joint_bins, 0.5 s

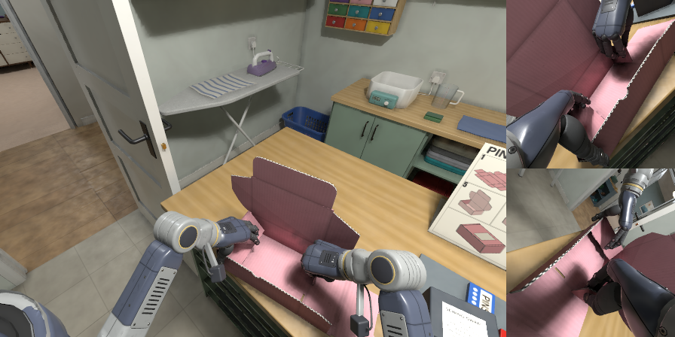R joints 11 10 -22 109 31 -86 -64, 431 -63 898, 29 -6 -95, 22 98 1, 0, tips 14 38 123, 21 50 125, 4 51 123, -13 51 122, -29 51 110. L joints 70 16 -75 114 34 -78 -28, 437 143 904, 11 0 -99, -75 66 -8, 96, tips 15 12 123, 21 -103 125, 4 -103 125, -13 -109 120, -28 -102 104. Torso joints 618. Base. Head 14 40. Camera 111 22 1489, 74 18 -65, 24 -97 0

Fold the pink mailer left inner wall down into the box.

128 128 128 128 128 128 128 0 128 128 128 128 128 128 128 128 128 128 128 128 128 128 128 117 122 116 132 81 124 148 255 129 127 128 128 126 128 128 127 128 128 130 129 128 127 127 128 128 128 128 128 128
